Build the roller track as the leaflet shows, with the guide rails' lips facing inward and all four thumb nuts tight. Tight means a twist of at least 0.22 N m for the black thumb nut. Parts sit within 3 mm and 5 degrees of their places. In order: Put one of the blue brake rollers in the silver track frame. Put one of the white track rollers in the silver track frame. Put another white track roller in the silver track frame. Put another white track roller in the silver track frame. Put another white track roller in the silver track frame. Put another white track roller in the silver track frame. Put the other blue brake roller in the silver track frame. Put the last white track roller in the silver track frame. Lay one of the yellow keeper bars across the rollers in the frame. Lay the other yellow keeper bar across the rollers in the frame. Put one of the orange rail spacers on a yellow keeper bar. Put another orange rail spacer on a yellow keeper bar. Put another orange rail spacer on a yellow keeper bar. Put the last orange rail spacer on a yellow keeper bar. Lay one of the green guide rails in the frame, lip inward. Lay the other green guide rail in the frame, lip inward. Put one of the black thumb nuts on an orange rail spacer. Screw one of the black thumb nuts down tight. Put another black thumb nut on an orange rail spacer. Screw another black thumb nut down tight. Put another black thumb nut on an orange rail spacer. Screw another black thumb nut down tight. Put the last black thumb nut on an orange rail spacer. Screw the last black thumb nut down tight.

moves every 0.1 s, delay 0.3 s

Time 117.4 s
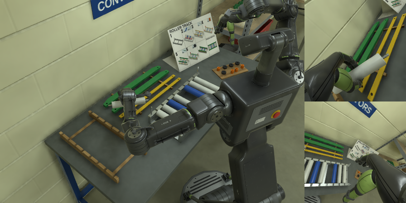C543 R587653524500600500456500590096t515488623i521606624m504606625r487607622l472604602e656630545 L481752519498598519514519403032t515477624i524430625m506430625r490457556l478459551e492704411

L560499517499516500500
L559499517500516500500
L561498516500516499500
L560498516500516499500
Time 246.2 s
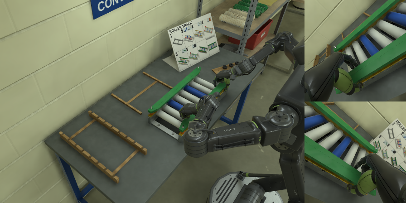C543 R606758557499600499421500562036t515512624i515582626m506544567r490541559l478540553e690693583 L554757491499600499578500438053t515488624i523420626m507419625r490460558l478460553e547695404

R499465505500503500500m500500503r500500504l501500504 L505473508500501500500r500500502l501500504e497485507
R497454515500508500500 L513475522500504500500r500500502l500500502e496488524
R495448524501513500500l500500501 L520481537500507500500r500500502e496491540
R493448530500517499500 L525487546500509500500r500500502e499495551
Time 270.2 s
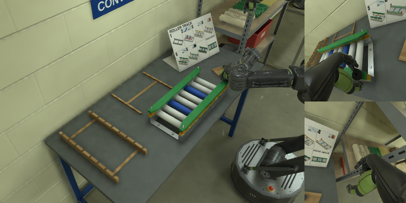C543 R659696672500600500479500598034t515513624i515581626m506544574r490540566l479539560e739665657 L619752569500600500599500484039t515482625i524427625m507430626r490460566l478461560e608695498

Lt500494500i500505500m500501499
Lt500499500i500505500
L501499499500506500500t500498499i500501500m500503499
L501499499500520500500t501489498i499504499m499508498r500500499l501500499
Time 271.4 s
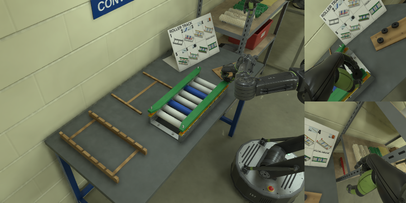C543 R659696671500600500479500598034t515513624i515581626m506544574r490540566l479539560e739665657 L619752569500600499547499412024t518474624i524434625m506436626r490460561l479461556e610688474

L503498499500534500500
L503499499500533500500t495473490m500513494r499499499l500499498
L504498499500523499500
L504498498500511499500t492473490m500511495r500499499l500499499
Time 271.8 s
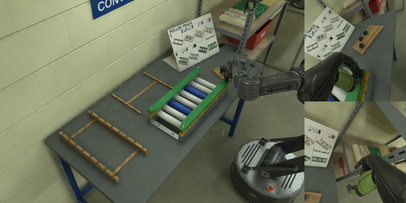C543 R659696672500600500479500598034t515513624i515581626m506544574r490540566l479539560e739665657 L618752570500600500489500401023t520474624i524434626m506438625r491460558l479459553e611685472

hold
Lt491474490r500499499
Lt496477493i498516495m500510496
Lt495489497i499507498m500505498
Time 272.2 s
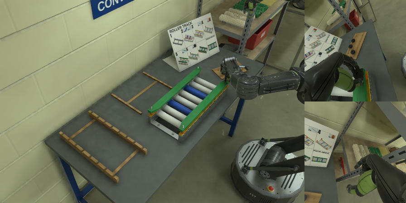C543 R659696672500600500479500598034t515513624i515581626m506544574r490540566l479539560e739665657 L618752570500600501469501405023t521474624i524433626m506438625r490459557l478458551e611686473

Lt500501500i500499500m500499500r500501500
Lt500502500i500497500m500497500
Lt500504500i500496500m500496500
L504499499t498511499i500489499m501485499r500500503l500501501
Lt496509500i500492500m501485499r500501504l500502505
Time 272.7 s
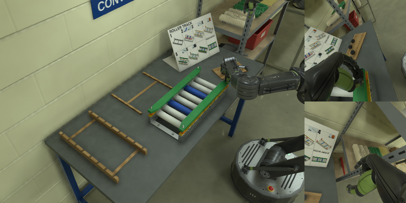C543 R659696671500600500479500598034t515513624i515581626m506544574r490540566l479539560e739665657 L618752569500600501469501405028t521476624i523430626m505435626r490459557l478458551e611686473

Lt496505500i500496500r500500507l500501503
Lt497500500m500498500r500500505l501502503
L500490499t498499500m500502500l501502503
L501478500r500500502
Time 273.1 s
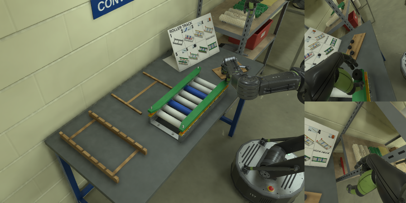C543 R659696671500600500479500598034t515513624i515581626m506544574r490540566l479539560e739665656 L619752569500600500468500405049t517485624i523422626m506420625r490460562l478460555e610686474

L506477511500497500500r500500502l500500502e498488510
L512485528500494500500e494487528
L517497543499492500500l500500501
L520507552500489500500l500500501
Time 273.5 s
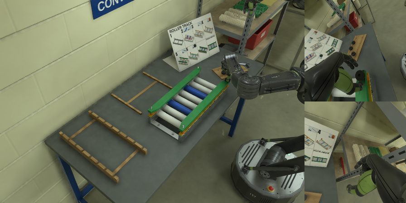C543 R659696671500600500479500598034t515513624i515581626m506544574r490540566l479539560e739665656 L620745573501600500471500404047t516484624i523422626m506422625r490460565l479462558e610684475

L522514555500488500500
L522513555501488501500e503503562
L521514554501488501500e508503562
L521515553501488501500
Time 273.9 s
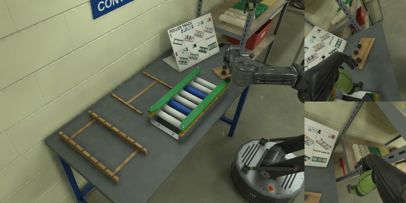C543 R659696672500600500479500598034t515513624i515581626m506544574r490540566l479539560e739664657 L628748596501600499486499401047t516484624i523422626m506422625r490460566l479461559e608682496

L522516554501488500500
L521518554501488500500
L520520553501487501500
L520521551501487501500e533518553
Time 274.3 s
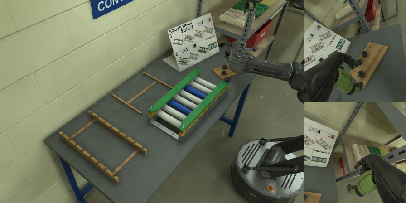C543 R659696672500600500479500598034t515513624i515581626m506544574r490540566l479539560e739665657 L637755619501600499504499400047t516484624i523422626m506422625r490460566l478461559e612685522

L516521539501491500500
L509521523501495501500
L502516510
L500506502
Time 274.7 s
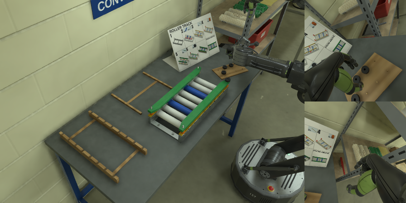C543 R659696672500600500479500598034t515513624i515581626m506544574r490540566l479539560e739664657 L644765639501600499519499402046t516484624i523422626m506422625r490460566l479461559e624692544

hold
hold
L499509499i500501500m500501500
L499518499t500496500i500502500
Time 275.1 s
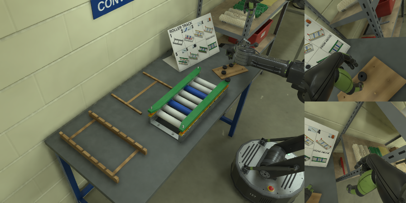C543 R659696672500600500479500598034t515513624i515581626m506544574r490540566l479539560e739664657 L644768641500600500520500402046t516484624i523422626m506422625r490460566l479461559e627696547

L500521499t499500500i500501500
L500517499
L500509498500500499500
L500502498
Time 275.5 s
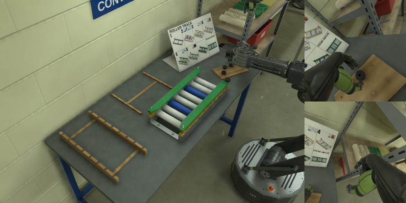C543 R659696672500600500479500598034t515513624i515581626m506544574r490540566l479539560e739665657 L644774641500600500520500402044t515482624i523424626m506423625r490460566l479461559e628700547

hold
hold
Lt500496500i500506499m500504500
hold
Lt500496500i500505500m500504500
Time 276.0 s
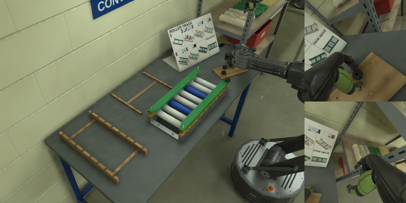C543 R659696672500600500479500598034t515513624i515581626m506544574r490540566l479539560e739665657 L644777641501600500520500402045t515483624i523423626m506423625r490460566l479461559e629702547

Lt500496500i500503500m500504500
Li500504500m500504500
Lt500496500i500504500m500504500
Lt500496500i500504500m500504500
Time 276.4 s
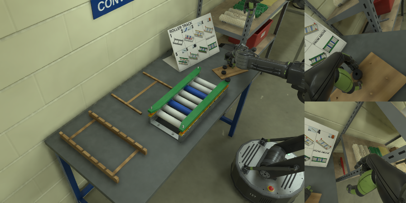C543 R659696672500600500479500598034t515513624i515581626m506544574r490540566l479539560e739665657 L644777641501600500520500402035t515479624i523430625m506428625r490460566l479461559e629702547

Lt500496500i500504500m500504500
Lt500501500i500499500m500504500
Lt500499500i500501500m501500500
Lt501492498i500503499m500502499
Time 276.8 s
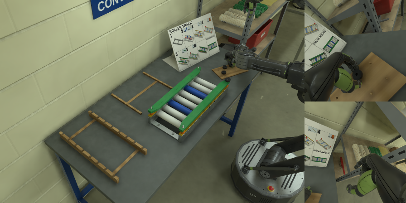C543 R659696672500600500479500598034t515513624i515581626m506544574r490540566l479539560e739665657 L644777641501600500520500402028t515476624i523433625m506433625r490460566l479461559e629702547

Lt501485497i499507499m500504498r500500497l501499498
L501497498t501487497
L501486498i499507498m500505498r500500497l501499497
L499474497500499500500r500500497e495483499
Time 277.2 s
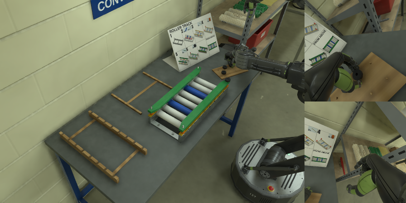C543 R659696672500600500479500598034t515513624i515581626m506544574r490540566l479539560e739665657 L644777641501600500520500402026t515475624i524433625m506434625r490460565l479461559e629702547

L495466489500491500500t501488497m500506498r500500497l500500498
L490464479500482501500i499507498r500500497l500500498
L487466469500472500500t501486497i499508498r500500497l500500498
L484469464500464500500t502485496i499509498m500507498l500499498e489480488
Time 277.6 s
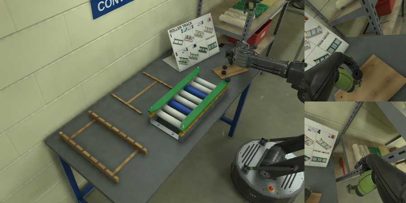C543 R659696672500600500479500598034t515513624i515581626m506544574r490540566l479539560e739664657 L642766638501600500529500404025t515474624i524434625m506434625r490460561l479460555e626696546

L483471462500461500500t502483496r500499498l500499498e492480491
L482472461499460500500l500499498
L482474460499460500500r499499498
L483474460499460500500r499499499l500499499
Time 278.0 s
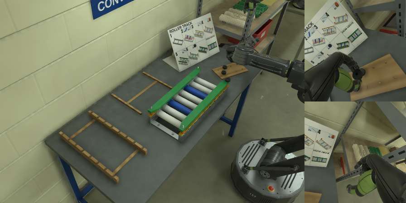C543 R659696672500600500479500598034t515513624i515581626m506544574r490540566l479539560e739665657 L636753624501600501573501431025t515474624i524434625m507434625r491459558l479459552e620687539

L483476461499461500500e498489496
L485480464498463500500e500491499
L489492472498473500500i499510497r500498499e499498498
L492503481499485500500
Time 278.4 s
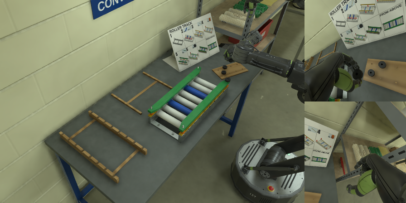C543 R659696672500600500479500598034t515513624i515581626m506544574r490540566l479539560e739665657 L630744609500600502597500476025t515474624i524434626m507434625r490459557l478458551e618682535

L496505490499494500500
hold
hold
hold
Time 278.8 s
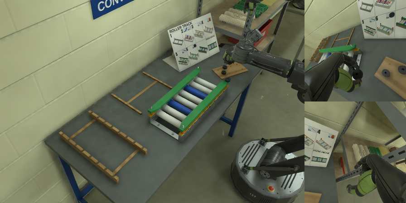C543 R659696672500600500479500598034t515513624i515581626m506544574r490540566l479539560e739665657 L626743601500600501600500502025t515474624i524434625m507434625r490457556l478458551e617682534

B503502500
L500499498 B510508500
B521516500
B531523499
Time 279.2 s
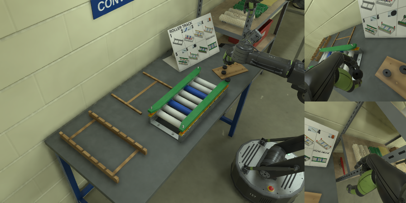C543 R659696672500600500479500598034t515513624i515581626m506544574r490540566l479539560e738665657 L626743601500600500600500503025t515474624i524434625m507434625r490457556l478458551e617682534

B540529499
Lt503483495m499507497 B545534500
B547535500
B544533499
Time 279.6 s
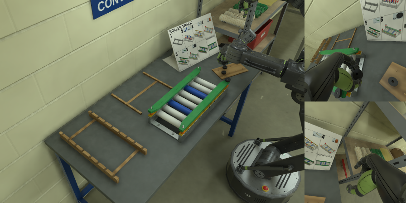C543 R641696672500600500480500598034t515513624i515581626m506544574r490540566l479539560e722665657 L607743601500600500600500502025t515474624i524434625m507434625r490457556l478458551e601682534

B541531499
B534526499
B525518500
B514510500
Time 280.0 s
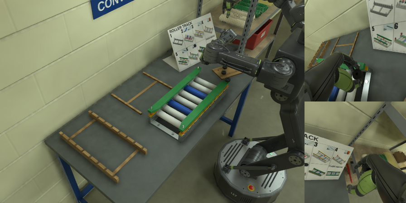C543 R617696673500600500480500598034t515513624i515581626m506544574r490540566l479539560e700665658 L583743602500600500600500502025t516474624i524434625m506435625r490457556l478458551e577682535

hold
hold
hold
hold
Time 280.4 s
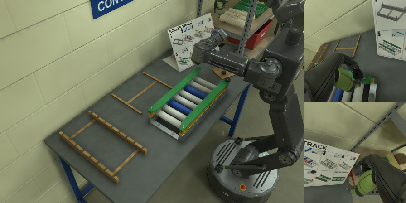C543 R610696673500600500480500598034t515513624i515581626m506544574r490540566l479539560e691665658 L577743602500600500600500502025t516474624i524434625m506435625r490457556l478458551e568682536

hold
hold
hold
hold
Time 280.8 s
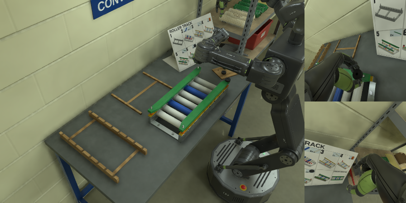C543 R612696673500600500480500598034t515513624i515581626m506544574r490540566l479539560e691665658 L578743603500600500600500502025t516474624i524434625m506435625r490457556l478458551e569682536

hold
hold
L500503498501500500500
L500507497502500501500
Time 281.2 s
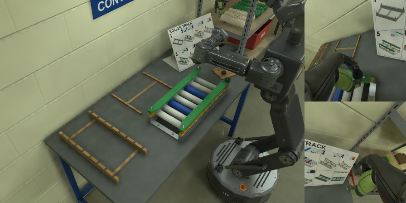C543 R611696673500600500480500598034t515513624i515581626m506544574r490540566l479539560e691665658 L578743602500600500600500502025t516474624i524434625m506435625r490457556l478458551e569682536

L500509497
R500499498 L500508498
L500506498
L501505498
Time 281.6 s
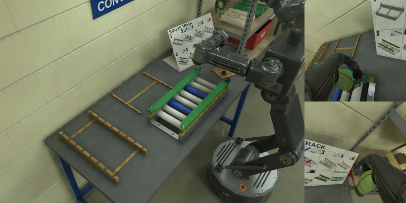C543 R611696673500600500480500598034t515513624i515581626m506544574r490540566l479539560e691665658 L578746602499600502600501502025t516474624i524434625m506435625r490457556l478458551e568684535

L501505498
L500505499
L500503499
hold
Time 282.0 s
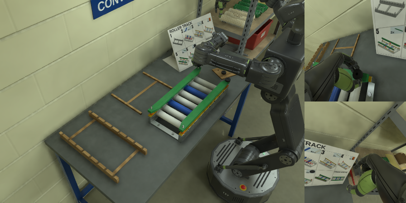C543 R611696673500600500480500598034t515513624i515581626m506544574r490540566l479539560e691665658 L578749602499600502600501502025t516474624i524434625m506435625r490457556l478458551e568685535

hold
L500501499
L500502499500502500500
L500501498500514500500
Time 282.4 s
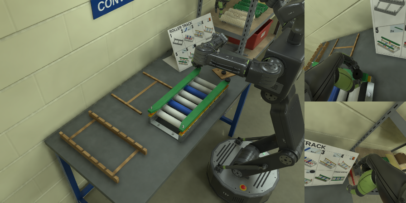C543 R611696673500600500480500598034t515513624i515581626m506544574r490540566l479539560e691665658 L578750602499600502600501502025t516474624i524434625m506435625r490457556l478458551e569686536

L500499499500529500500e489492479
L500499499500539500500
L501499499501544500500
L501499499501546499500e487494463
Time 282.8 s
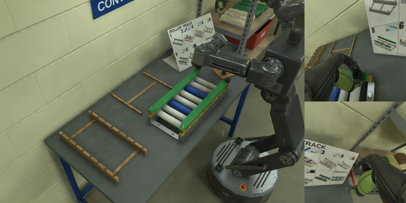C543 R611696673500600500480500598034t515513624i515581626m506544574r490540566l479539560e691665658 L577750602499600501596501473025t515474624i524434625m506435625r490457556l478458551e566685531

L501499499500547499500t502484496i498511497m500506498
L501499499500547500500
L502500498500546500500e495494474
L502500498500539500500e499486487
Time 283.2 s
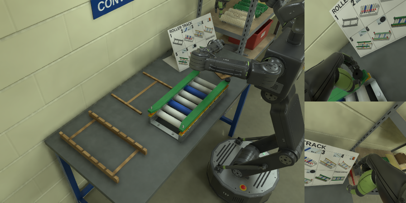C543 R611696673500600500480500598034t515513624i515581626m506544574r490540566l479539560e691664658 L577751602501600501557500418025t516474624i524433625m506435625r490457556l478458551e561682515

L501500498501533499500
L501499498500530499500
L501499498500529500500
L501500499500529500500
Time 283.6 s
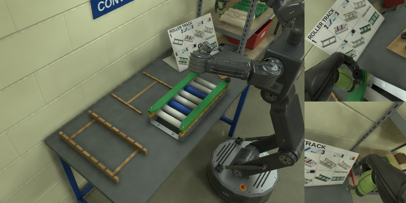C543 R611696673500600500480500598034t515513624i515581626m506544574r490540566l479539560e691665658 L577751602501600501505501400024t516473624i524433625m506435625r490457556l478458551e560677508

L501499499500523499500e498525500
L501499498500512500500
L501499498500504500500
hold
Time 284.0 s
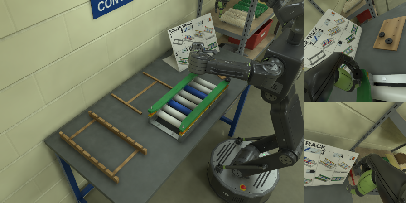C543 R611696673500600500480500598034t515513624i515581626m506544574r490540566l479539560e691665658 L577750602502600501469501405025t516474624i524433626m506435625r490457556l478458551e559682507

hold
Lt500491498i499507498m500503499
Lt500499500i500501500m500501500
Lt500502500i500498500m500498500
Lt500504500i500496500m500496500
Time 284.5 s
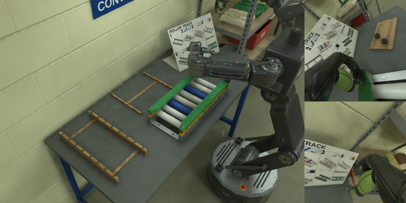C543 R611696673500600500480500598034t515513624i515581626m506544574r490540566l479539560e691664658 L577750602502600501468501405026t516474624i524432626m506434625r490457556l478458551e559684507

Lt500509500i500491500m500490500r500501502l500501501
Lt500517500i500482500m500479500r500502504l501502503
Li500486500m500483500r500503505l501502505
Lm501491500r500501506l500501503
Ll500500502
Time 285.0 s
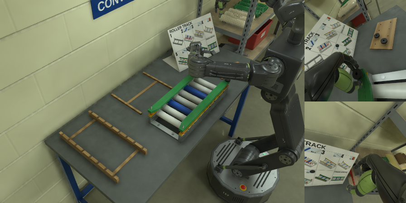C543 R611696673500600500480500598034t515513624i515581626m506544574r490540566l479539560e691664658 L577750602502600500468501405047t516484624i524421626m506422625r490458558l478459552e559684507

Lr500500504l500500502
L504500494m500501500r500500502
L510501484500500501500r500500502l500500502
L511501475r500500501
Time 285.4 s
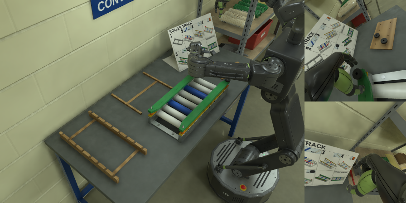C543 R611696673500600500480500598034t515513624i515581626m506544574r490540566l479539560e691664658 L577750602502600500468501405064t515493624i524414626m507413625r490459564l478460556e559684507

L507500471l500500502
L500500472
L490500477l501500501
L479500487m499506499
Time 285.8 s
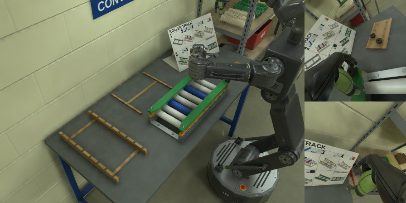C543 R611696673500600500480500598034t515513624i515581626m506544574r490540566l479539560e691664658 L581751594501600501468501405066t515493624i524414626m507411626r490460566l478460558e559683499

Re498500499 L466500501m498506499e500504501
L462500513m497505500
L475502521m496497501
L494502523m499498501
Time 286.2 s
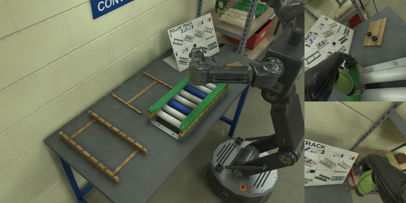C543 R612695673500600500480500598034t515513624i515581626m506544574r490540566l479539560e691664658 L572751588501600501467501406061t516493624i525416626m508418624r490460566l479460559e559684493

L510500521i499493499m500497500
L524499511i500491499
L538498497i501491499m500499500e501488506
L540499485e500490496
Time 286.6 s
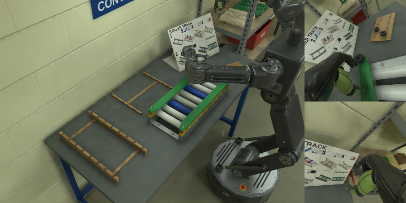C543 R610696673500600500480500598034t515513624i515581626m506544574r490540566l479539560e691664658 L569752597501600500468501405062t516493624i522417625m506414625r490460566l479460559e559685500

L525499478i503503500e500494489
L507500477i501504501m502507500e499500483
Re496502500 L491501479m501508500e499504483
L478500489m500509499
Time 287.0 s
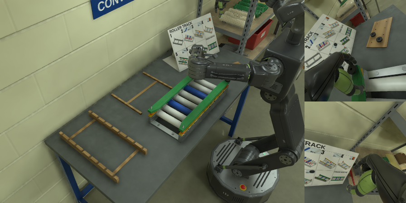C543 R612695674500600500480500598034t515513624i515581626m506544574r490540566l479539560e691664658 L581751593500600501468501405069t516493624i523410625m506407625r490460566l479460559e559681499

L466502502
L464499514i500501500m498502500
L478501521m498495501
L495501523i499495500m499496501
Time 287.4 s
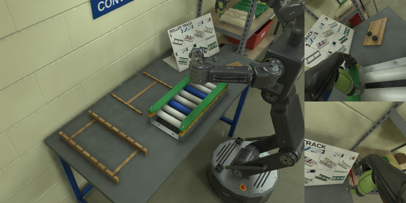C543 R611695673500600500480500598034t515513624i515581626m506544574r490540566l479539560e691665658 L572751588501600501467501405060t516493624i525416626m508419624r490460566l479460559e559683493

L510500520i499493500
L524500511i500491499e501494515
L537499498t499500500i501492499m500499500e501487507
L539499486i504495500e500490496
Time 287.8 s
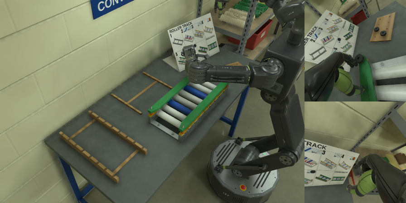C543 R610696673500600500480500598034t515513624i515581626m506544574r490540566l479539560e691665658 L568752596501600500468501405061t516493624i522418626m506415625r490460566l479460559e559685500

L525500478i504503501e500495489
L508500476i501503501m501507500e500500485
L492500479i500504500m501508499
L478499488m500509499
